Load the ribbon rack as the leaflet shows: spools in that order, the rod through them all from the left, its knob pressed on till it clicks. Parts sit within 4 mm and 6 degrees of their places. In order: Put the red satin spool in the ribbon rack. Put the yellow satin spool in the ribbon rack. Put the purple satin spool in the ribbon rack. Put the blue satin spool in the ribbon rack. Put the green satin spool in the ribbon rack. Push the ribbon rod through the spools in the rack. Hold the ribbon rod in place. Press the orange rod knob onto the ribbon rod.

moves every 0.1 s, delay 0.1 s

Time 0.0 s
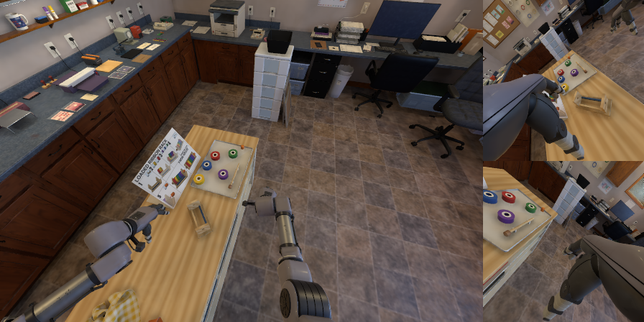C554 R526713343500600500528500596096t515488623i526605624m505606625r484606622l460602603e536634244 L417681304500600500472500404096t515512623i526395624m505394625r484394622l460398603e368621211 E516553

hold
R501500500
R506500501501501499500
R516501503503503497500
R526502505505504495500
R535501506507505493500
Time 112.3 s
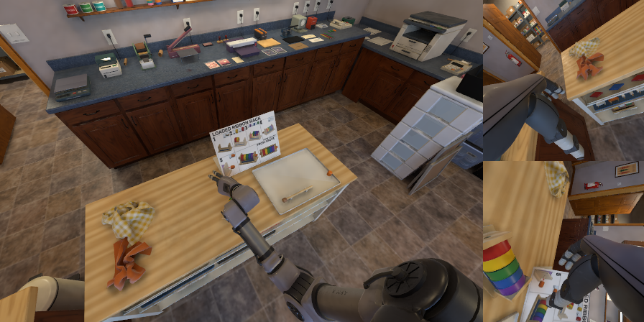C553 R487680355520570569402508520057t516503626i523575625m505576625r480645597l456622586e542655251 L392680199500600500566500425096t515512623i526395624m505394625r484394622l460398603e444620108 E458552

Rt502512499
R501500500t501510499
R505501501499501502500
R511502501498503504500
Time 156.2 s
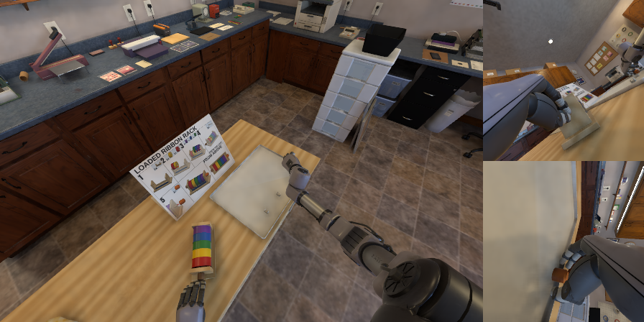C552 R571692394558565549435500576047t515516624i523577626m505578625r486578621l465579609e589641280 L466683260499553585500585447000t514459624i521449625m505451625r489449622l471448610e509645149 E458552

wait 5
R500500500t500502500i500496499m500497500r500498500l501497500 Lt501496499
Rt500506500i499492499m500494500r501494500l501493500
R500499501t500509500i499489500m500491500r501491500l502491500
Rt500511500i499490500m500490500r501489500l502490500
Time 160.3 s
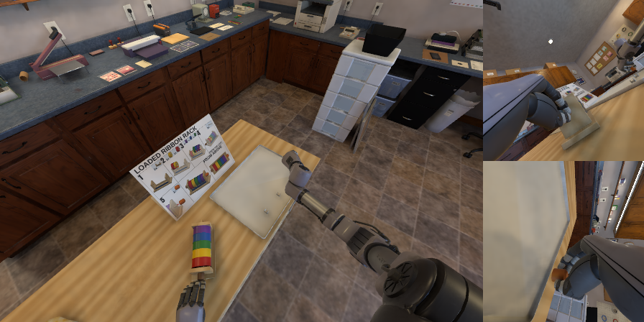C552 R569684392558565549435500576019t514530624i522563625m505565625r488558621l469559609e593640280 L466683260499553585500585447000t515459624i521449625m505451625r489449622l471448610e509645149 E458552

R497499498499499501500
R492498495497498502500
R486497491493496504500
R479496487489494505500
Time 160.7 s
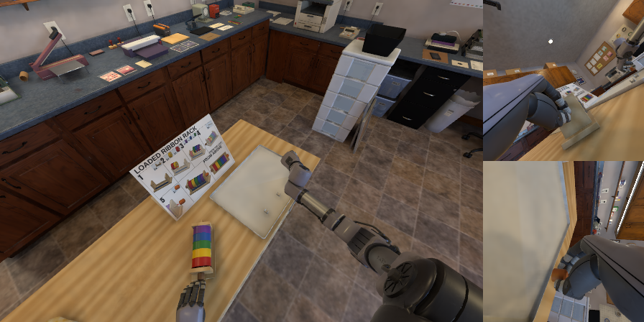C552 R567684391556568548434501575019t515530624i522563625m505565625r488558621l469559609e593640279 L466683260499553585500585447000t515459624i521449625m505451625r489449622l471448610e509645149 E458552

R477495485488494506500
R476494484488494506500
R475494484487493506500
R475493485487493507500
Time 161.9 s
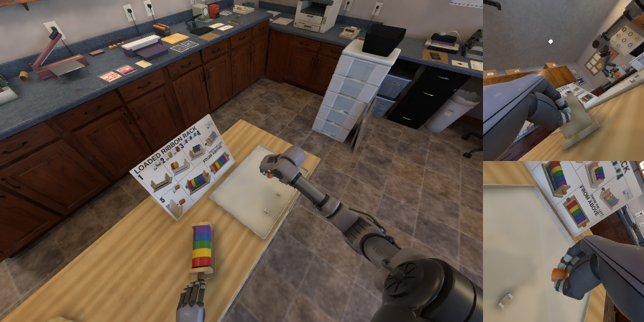C552 R533677369521597512412514546019t515530624i522563625m505565625r488558621l469559609e591637287 L466683260499553585500585447000t515459624i521449625m505451625r489449622l471448610e509645149 E458552

R470498488487494507500
R469499488487493507500
R468499487488493506500 Lt501496499i500503499
R466499485488494506500
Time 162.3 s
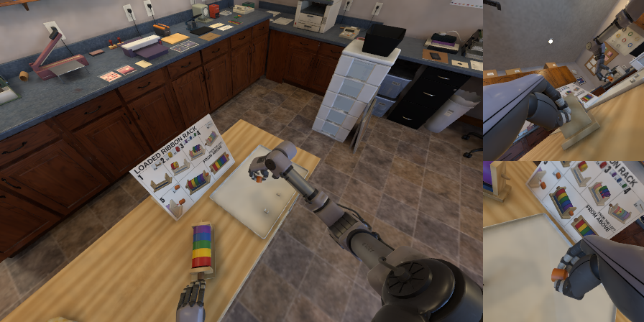C552 R519676362512599495407513534019t515530624i522563625m505565625r488558621l469559609e581638291 L466683260499553585500585447000t515459624i521449625m505451625r489449622l471448610e509645149 E458552

R467498486487494507500
R469497487487494507500t504517495
R470498488488494506500
R469500488488493506500
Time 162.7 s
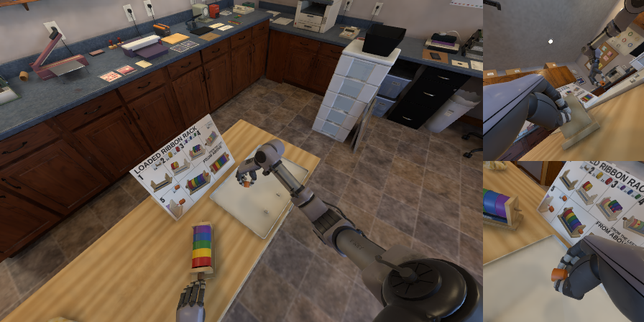C552 R506676356504598479403509525019t515530624i522563625m505564625r488558621l469559609e569638294 L466683260499553585500585447000t515459624i521449625m505451625r489449622l471448610e509645149 E458552

R468500487488493506500 Li500502499
R467500486488494506500
R469502485488494506500
R471503484488494506500
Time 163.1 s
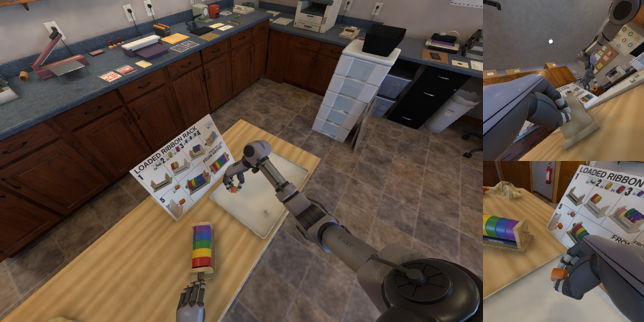C552 R490676349498591460401503512019t516530624i522563625m505564625r488558621l469559609e555636297 L466683260499553585500585447000t515459624i521449625m505451625r489449622l471448610e509645149 E458552

R471504483489494506500
R472505483490495506500
R472506482490495505500t501517495i499489497
R471506481491495505500
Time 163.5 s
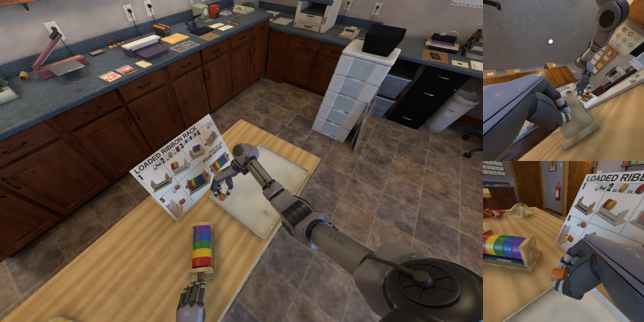C552 R477677341494583444400495503019t516530624i522563625m505564625r488558621l469559609e544633298 L466683260499553585500585447000t515459624i521449625m505451625r489449622l471448610e509645149 E458552

R470506480491495505500
R472506480491496504500
R475505479493497503500t503516495
R479505479495497503500t503515496
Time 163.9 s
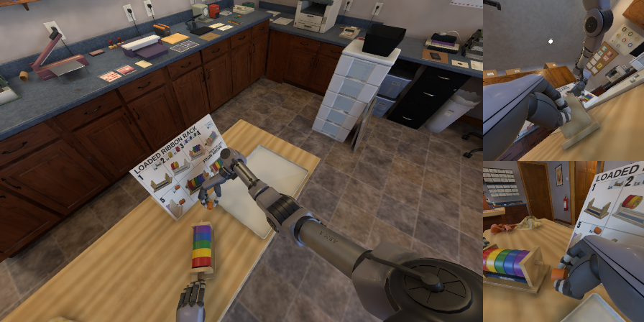C552 R464680331493574433401488497019t515530624i522563625m505564625r488558621l469559609e532628300 L466683260499553585500585447000t515459624i521449625m505451625r489449622l471448610e509645149 E458552

R485505482
R492503488t502515496
R498502493i499490497
hold
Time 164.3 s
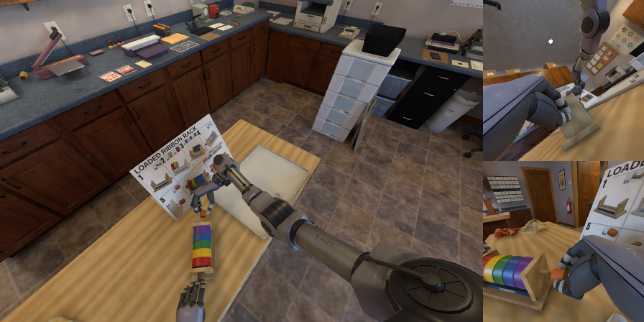C552 R459681324493572430401486495019t515529624i522563625m505564625r488558621l469559609e527628297 L466683260499553585500585447000t515459624i521449625m505450625r489449622l471448610e509645149 E458552

hold
hold
R500500500
R499500499499499500500
R498500497499498500500
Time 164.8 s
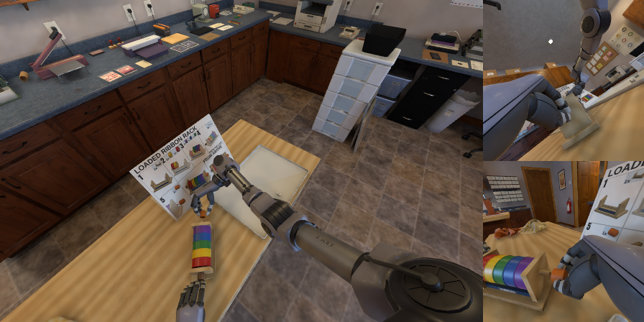C552 R459681324493572431401486496019t515529624i522563625m505564625r488558621l469559609e528629296 L466683260499553585500585447000t515459624i521449625m505451625r489449622l471448610e509645149 E458552

R497500496499497500500
R497501496499497500500
R498500496
R500500495
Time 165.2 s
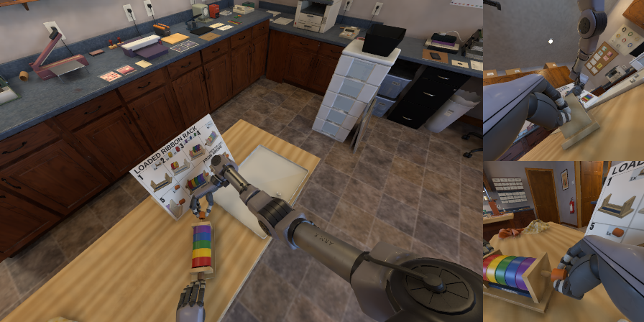C552 R458682322496570429401486492019t515529624i522563625m505564625r488558621l469559609e525626297 L466683260499553585500585447000t515459624i521449625m505451625r489449622l471448610e509645149 E458552

R501501495
R500500496
R500499497
R501500496t501514496m500496499
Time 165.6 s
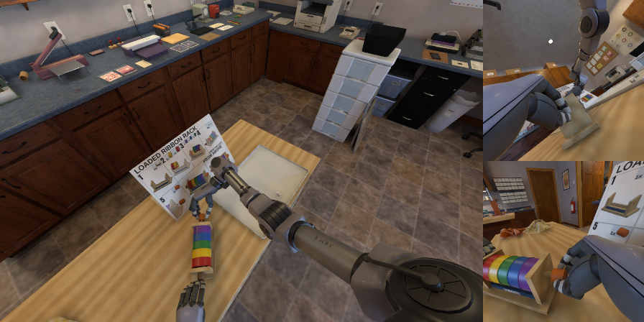C552 R458682320496570429401486492019t515529624i522563625m505564625r488558621l469559609e526628295 L466683260499553585500585447000t515459624i521449625m505451625r489449622l471448610e509645149 E458552

R501501497
R500500497
R500500497
R500500496m500495498
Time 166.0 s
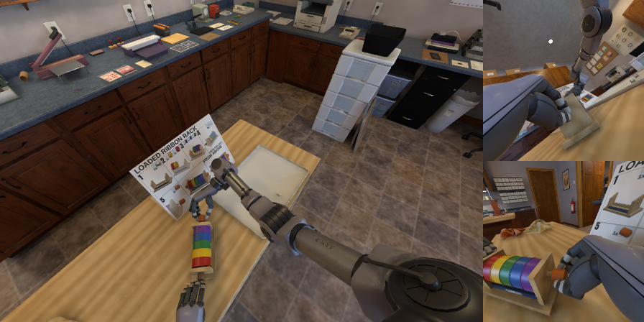C552 R458682319496570429401486492019t514529624i522563625m505565625r488558621l469559609e527630293 L466683260499553585500585447000t515459624i521449625m505451625r489449622l471448610e509645149 E458552

R500500496t503514496
R500500497i499491497
R500500498
R500501498
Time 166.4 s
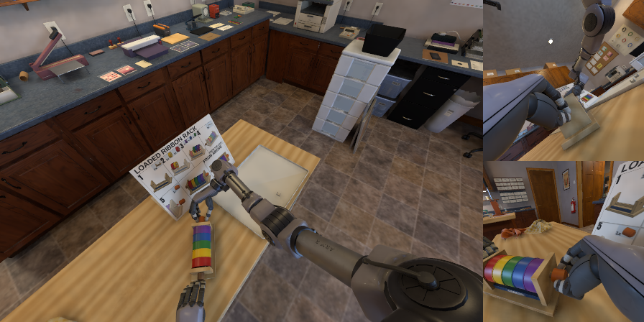C552 R458682318496570429401486492019t515529624i522563625m505564625r488558621l469559609e528632292 L466683260499553585500585447000t515459624i521449625m505451625r489449622l471448610e509645149 E458552

R500501497
R500500497
Lt500497499
hold
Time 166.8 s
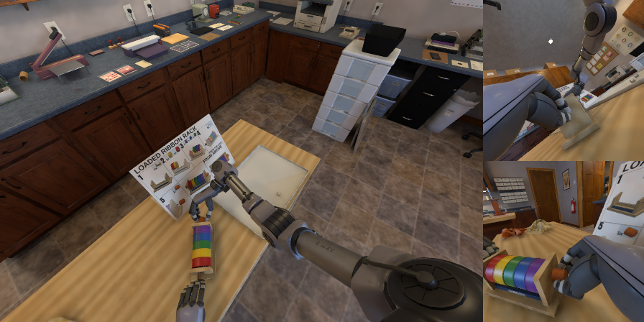C552 R459682317496570429401486492019t515529624i522563625m505564625r488558621l469559609e528633291 L466683260499553585500585447000t515459624i521449625m505451625r489449622l471448610e509645149 E458552

hold
hold
Rt503523492i499486495m500493497
Rt503525491i499485495m500492497 L500500501
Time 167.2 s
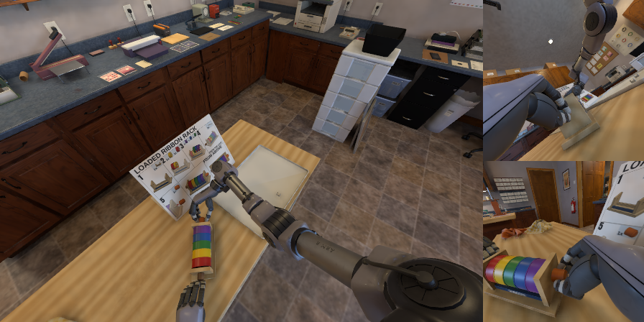C552 R459682317496570429401486492019t515529624i522563625m505564625r488558621l469559609e528633291 L466683260499553585500585447000t515459624i521449625m505451625r489449622l471448610e509645149 E458552

R499500499t503526491i499484495r500499500l500499500
R499500498t504526491
L499500501
Rt505525491
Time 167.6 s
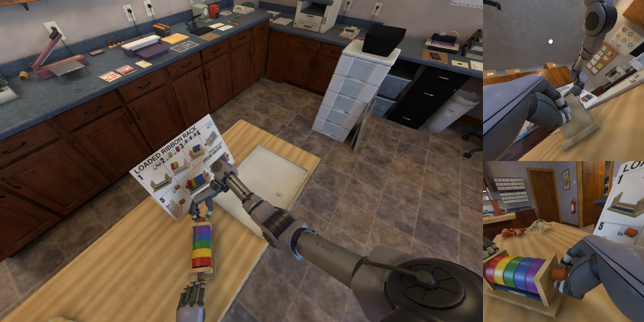C552 R459681317496570429401486492018t514530624i522562625m505564625r488558621l469559609e528633291 L466683260499553585500585447000t515459624i521449625m505451625r489449622l471448610e509645149 E458552

Rt505524492i499486495 L499500501
R500501498t504522493m500493498
R499501497i499487495
Rt504521493m500494498
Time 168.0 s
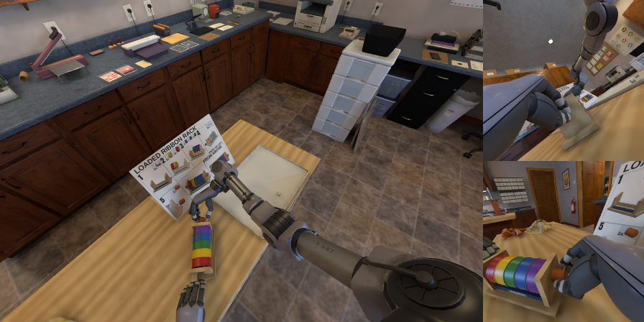C552 R459681316496570429401486492019t515529624i522562625m505563625r488557621l470558609e529633290 L466683260499553585501585447000t514459624i521449625m505451625r489449622l471448610e509645149 E458552

R500500497i499488496
R500500496 L499500502
Rt504520494
hold
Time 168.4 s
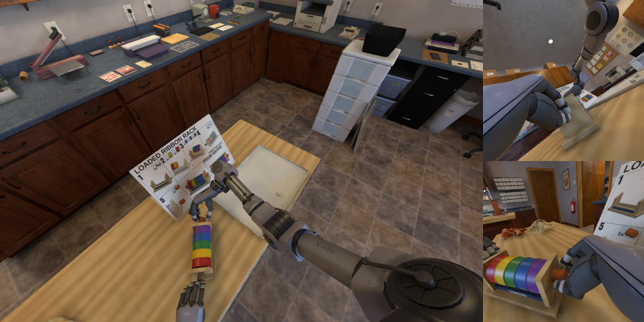C552 R459681316496571429401486492019t514529624i522562625m505563625r488557621l470558609e529634290 L466683260499553585501585447000t514460624i521450625m505452624r489449622l471448610e509645149 E458552

R499501496 Li500501500
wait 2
R500501496
R500501495
L499500503
Rt505521493
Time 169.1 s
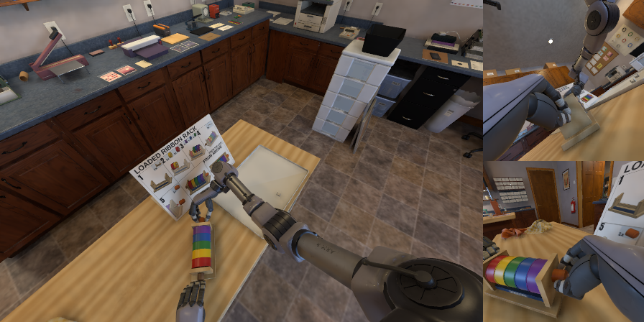C552 R459681316496571430401486492019t514529624i522562625m505563625r488557621l470558609e529634290 L466683260499553585501585447000t514460624i521451625m505452624r489449622l471448610e509645149 E458552

R499501495
Lt501496498
Li500499500
hold
Rt506522493i499487496
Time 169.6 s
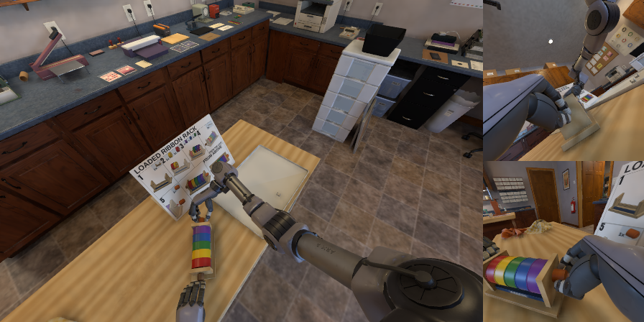C552 R458681316496571430401486492019t514529624i522562625m505563625r488557621l470558609e529634289 L466682260499553585501585447000t514461624i521451624m505453624r489449622l471448610e510645149 E458552

R501502496 L499501502
R501502497 L499501501t500496499
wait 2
R499501497 L499500501
L499500500
L499500499
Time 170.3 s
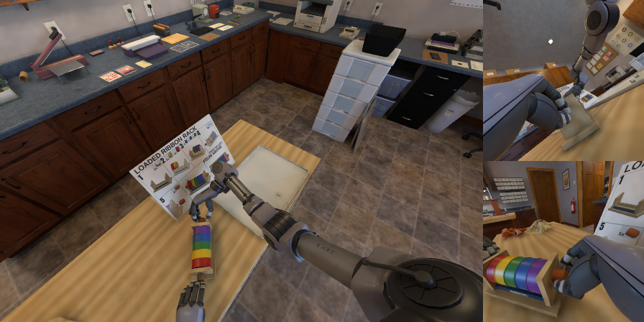C552 R459681316496571429401486492019t515529624i522562625m505564625r488557621l470558609e529634290 L466683260499553585501585447000t514461624i521450624m505453624r489449622l471448610e509645149 E458552

R500501498t505521493 L500500499
R500501499 L500500499
L501500498
R500501500 L501500496t500496499
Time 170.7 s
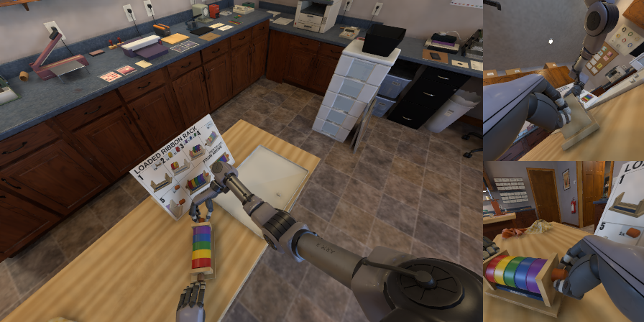C552 R459681316496570429401486492019t515530624i522563626m505564625r488557621l470558609e529634290 L466683259499553585500585447000t514460624i521449625m505452624r489449622l471448610e509645148 E458552

L500500496
R500501501 L500500496
Rt504520493 L500500496i500502500
L501501496
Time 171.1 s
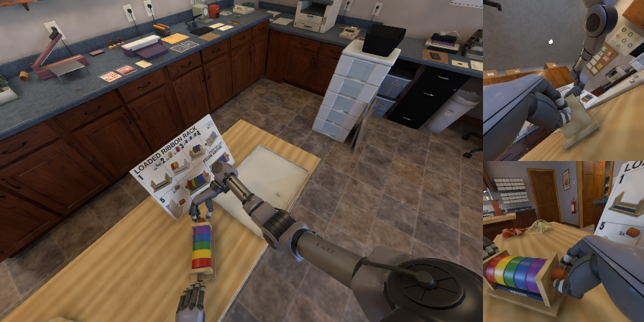C552 R459682316496570429401486492019t516530624i522563626m505564625r488557621l470558609e529634290 L466682258499553585500585447000t514459624i521449625m505451625r489449622l471448610e509644147 E458552

R500500501t503519494 L500501496
R500500502 L500500496
L500500497i500502499
L500500499t501496499
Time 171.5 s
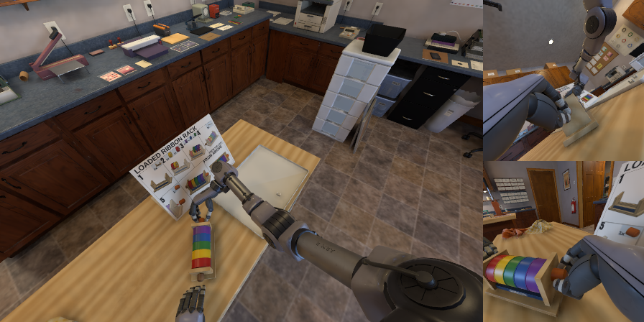C552 R459682316496570429401486492019t517530624i522563626m505564625r488557621l470558609e529633291 L466683256499553585501585447000t514459624i521449626m505451625r489449622l471448610e509644145 E458552

Li500502499
Rt501519494i499486495
hold
hold
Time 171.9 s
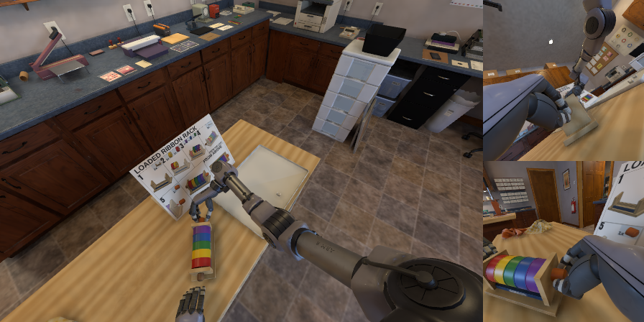C552 R459682316496570429401486492019t516530624i522563626m505564625r488557621l470558609e529633291 L466683256499553585500585447000t515459624i521449625m505451625r489449622l471448610e509644144 E458552

hold
hold
hold
hold
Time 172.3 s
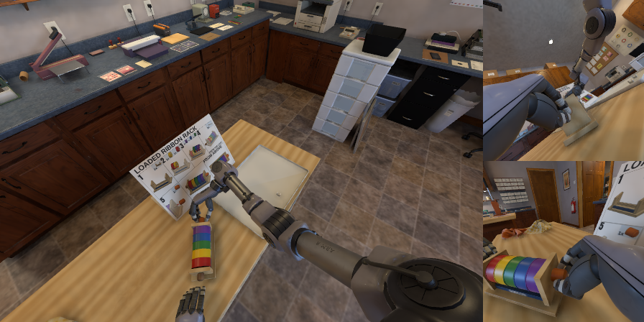C552 R459682316496570429401486492019t516530624i522563626m505564625r488557621l470558609e529633291 L466683256499553585500585447000t515459624i521449625m505451625r489449622l471448610e509644144 E458552

hold
hold
hold
Lt501496499i500503499
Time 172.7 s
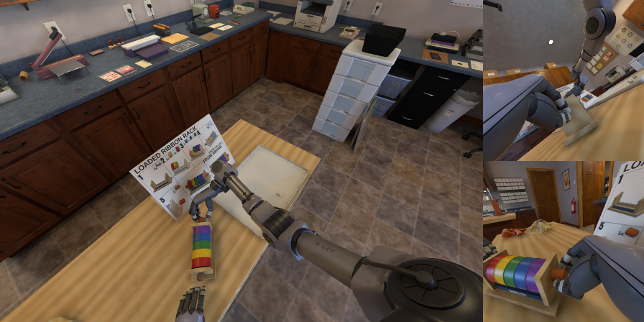C552 R459682316496570429401486492019t516530624i522563626m505564625r488557621l470558609e529633291 L466683256499553585500585447000t515459624i521449625m505451625r489449622l471448610e509644144 E458552

hold
hold
hold
Lt500496499
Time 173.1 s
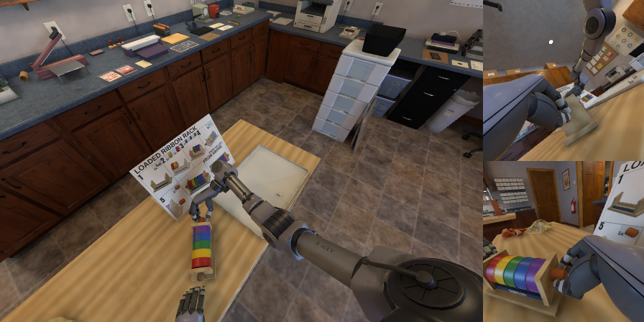C552 R459682316496570429401486492019t516530624i522563626m505564625r488557621l470558609e529633291 L466683256499553585500585447000t515459624i521449625m505451625r489449622l471448610e509644144 E458552

hold
hold
R500500500
R500499499
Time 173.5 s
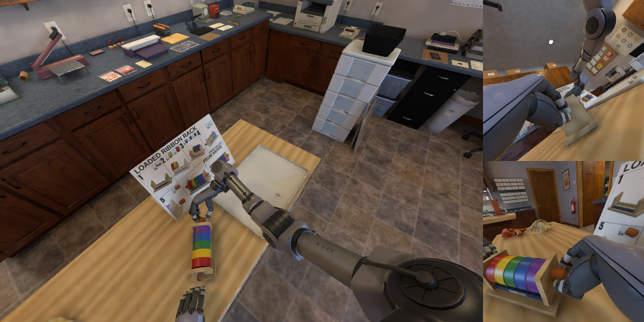C552 R459682316496570429401486492019t516530624i522563626m505564625r488557621l470558609e529633291 L466683256499553585500585447000t514459624i521449625m505450625r489449622l471448610e509644144 E458552

R500500499
R499500498
R499500498
hold
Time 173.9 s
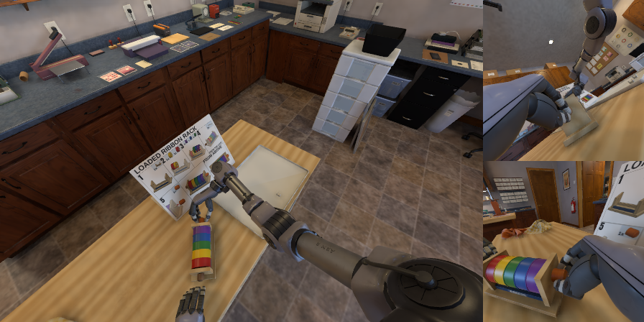C552 R458682316496570429401486492019t515530624i522562625m505564625r488557621l470558609e529634290 L466683256499553585500585447000t514459624i521449625m505450625r489449622l471448610e509644144 E458552

hold
hold
hold
hold
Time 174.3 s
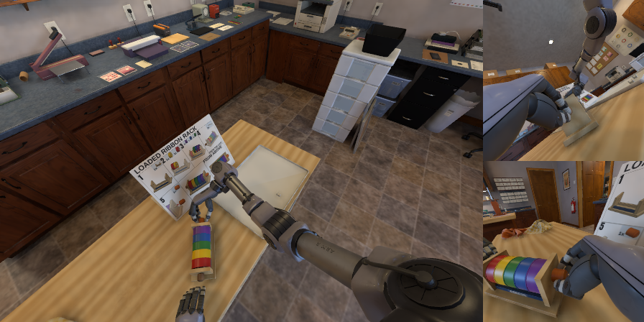C552 R458682316496570429401486492019t515529624i522562625m505564625r488557621l470558609e529634290 L466683256499553585500585447000t514459624i521449625m505450625r489449622l471448610e509644144 E458552

hold
R500500498
hold
R500501498
hold
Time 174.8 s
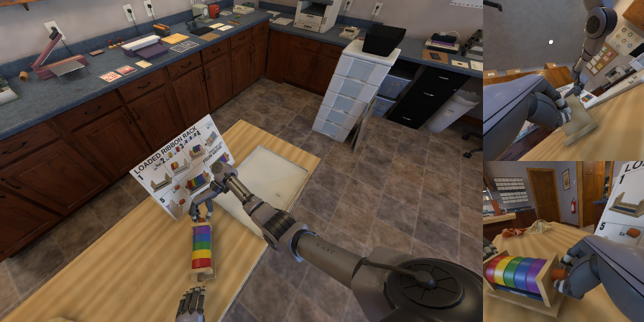C552 R458681316496570429401486492019t515530624i522562625m505564625r488557621l470558609e529634290 L466683256499553585500585447000t514459624i521449625m505450625r489449622l471448610e509644144 E458552

hold
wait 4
Rt502510498i500493498m500497499
Rt500499500i500499500m500499500
Ri500501500m500501500r500501500l500501500
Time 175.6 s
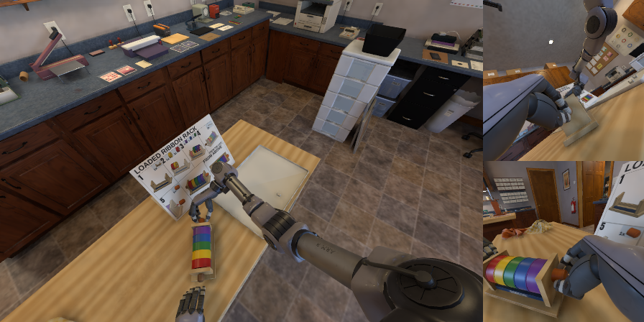C552 R458682316496570429401486492019t515529624i522563625m505564625r488557621l470558609e529634290 L466683256499553585500585447000t514459624i521449625m505450625r489449622l471448610e509644144 E458552

hold
Rt500500499i500501500m500502500r500502500l500502500
Rt500499500i500501500r500502500l500502500
Rt500496500i501505500m500505500r500506500l499505500
Rt501493500i501511499m500508500r499509500l498508500
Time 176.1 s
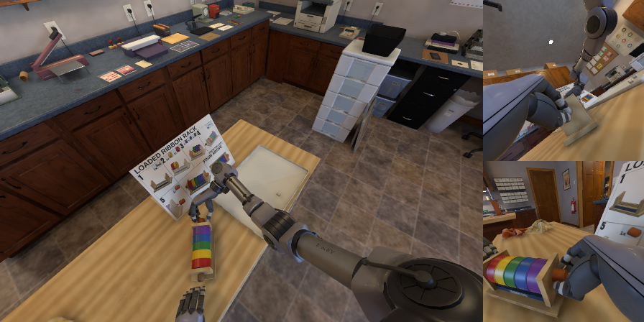C552 R458682315496570429401486492023t514527624i522565626m505566625r488559621l469560609e529634290 L466683256499553585500585447000t514459624i521449625m505450625r489449622l471448610e509644144 E458552

Ri501512499r499513500l497513500
Ri501510499l498509500
Ri500502500l499506500
Ri500498501r500502500
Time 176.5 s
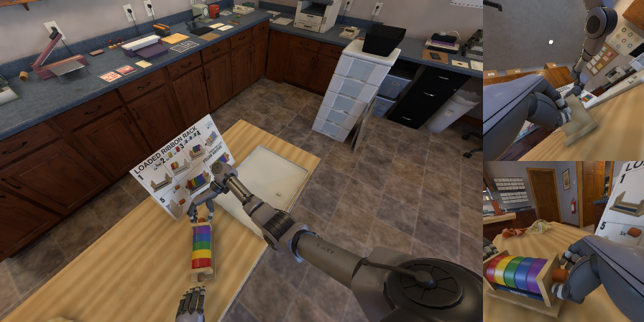C552 R458682315496570429401486492040t515520624i523577625m505573625r487572621l467572609e529634290 L466683256499553585500585447000t514459624i521449625m505450625r489449622l471448610e509644144 E458552

Ri500496501
hold
Ri500498500
hold
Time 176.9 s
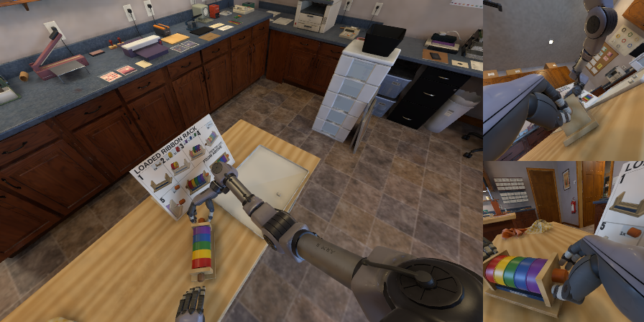C552 R458682315496570429401486492039t515520624i523574626m505574625r487574621l466574609e529634290 L466683256499553585500585447000t514459624i521449625m505450625r489449622l471448610e509644144 E458552

Ri500499500
Ri500499500
R500500499
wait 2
R500500501t500496501i500504500m500504500r500504500l499504500 L500500499t500502500i500497501m500495501r500495501l499496501
R500499503t500493501i501508500m500507500r499507500l499507500 L500500498t500522503i502476504m500477504r498476505l496482502
R500497505t500490500i501511500m500510500r499510500l498509500 L499498497t499541502i504461503m500458503r496454502l492461498
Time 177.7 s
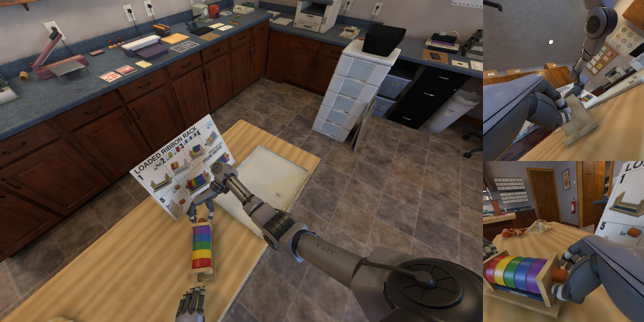C552 R458682315496570429401486492040t515519624i523574626m505575625r487575621l466575609e529634290 L466683256499553585500585447000t514459624i521448626m505450625r489448622l471447610e509644144 E458552

R500493506t500489500i501511500m500511500r499511500l498510500 L498494495t501548498i504458499m500452499r496453498l491459494
R501487508t500489500i501510500m500511500r499511500 L497489492l495475494
R503481511t500489500i501510500m500511500r499511500l499506499 L496486490i502482495m500483496l498489495
R505478511t500489500i501510500m500511500r499510500l498509497 L494484490i501491497r500496499l499494497
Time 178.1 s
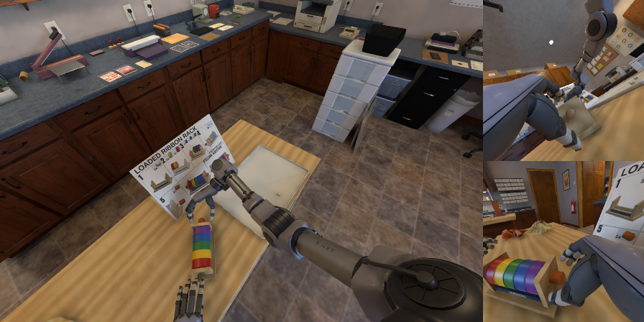C552 R459679317496570429401486492063t515508625i524586626m505586626r486586622l464587610e529633291 L465681254499553585500585447082t515502626i525407628m505404628r485401624l462407607e508643141 E458552

R506478509t500489499i501507500m500511499r499509500 L492484491
R510480507502501499500t500489499i501510499m500511500r499508500l498507497 L488487491l500498499
R515483506503502498500t500492499i501509499m500508500r499506500l499507497 L484490493500500500500l500499500
R519486504504503498500r499506500l499507497 L483491494
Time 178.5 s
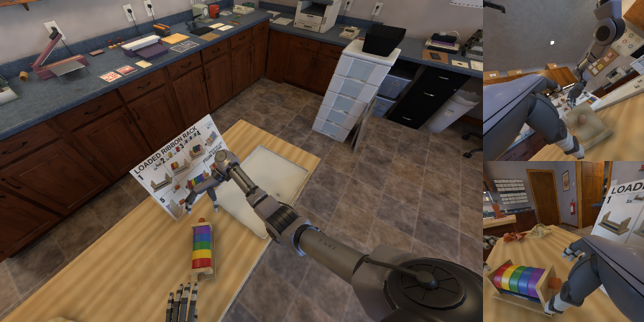C552 R461670322496571430401486492090t515494624i525598626m505600625r485599622l462595607e532633293 L462674249499553585500585447096t515512623i526395624m505394625r484394622l460398603e504641134 E458552

R522486503505504498500 L482490494
R521487502505505498500 L482492494
R521487503505505498500 L481493493
R521486503505504498500 L480493493
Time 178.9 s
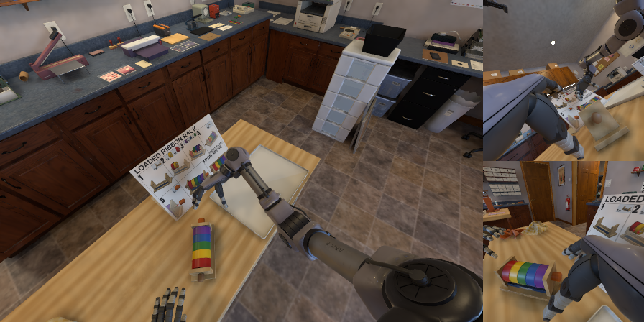C552 R471663324494577436400490498096t515488623i526604625m505606625r484606622l460602603e543638291 L454670246500553585500585447096t515512623i526395624m505394625r484394622l461399604e493641128 E458552

R521486502505504498500 L480492494
R522487502505504498500 L481492494
R523487504505504498500 L481492494
R523487504505504498500 L482493493
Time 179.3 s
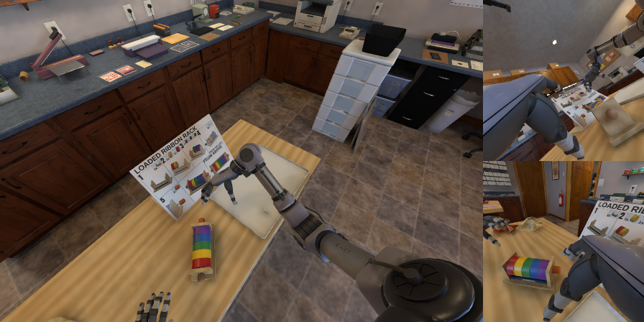C552 R480657325492582444400493504096t515488623i526604625m505606625r484606622l460602603e554640291 L445666243500553585500585447096t515512623i526395624m505394625r484394622l461399604e478638121 E458552

R524487503505504498500 L482493492
R524487502505504498500 L482493492
R520489501504504498500 L484494493
R515492501503503499500 L487495496
